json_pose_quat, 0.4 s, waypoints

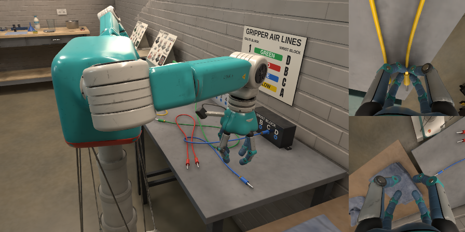R 334 -441 249, -1 0 -100, 91 42 -1, 37, tips 0 -25 124, 25 0 123, 0 25 123, -25 0 123. L 146 520 12, -3 3 -100, -20 -98 -2, 11, tips 0 9 120, 10 0 119, 0 -15 122, -14 0 122. Base. Camera 90 -937 614, 17 88 -44, 98 -18 0
{"right": {"position": [0.334, -0.441, 0.249], "rotation": [0.003, -0.541, -0.841, 0.002], "gripper": 0.037, "thumb": [0.000, -0.025, 0.124], "index": [0.025, 0.000, 0.123], "middle": [0.000, 0.025, 0.123], "ring": [-0.025, 0.000, 0.123]}, "left": {"position": [0.146, 0.520, 0.012], "rotation": [0.013, -0.995, 0.102, 0.016], "gripper": 0.011, "thumb": [0.000, 0.009, 0.120], "index": [0.010, 0.000, 0.119], "middle": [0.000, -0.015, 0.122], "ring": [-0.014, 0.000, 0.122]}, "base": [0.000, 0.000, 0.000]}

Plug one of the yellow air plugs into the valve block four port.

{"right": {"rotation": [0.003, -0.537, -0.843, 0.003], "index": [0.026, 0.000, 0.123], "middle": [0.000, 0.026, 0.123], "ring": [-0.025, 0.000, 0.124]}, "left": {"position": [0.148, 0.519, 0.024], "gripper": 0.000, "thumb": [0.000, -0.009, 0.108], "index": [-0.016, 0.000, 0.101], "middle": [0.000, 0.017, 0.098], "ring": [0.018, 0.000, 0.098]}, "base": [-0.001, 0.000, 0.000]}
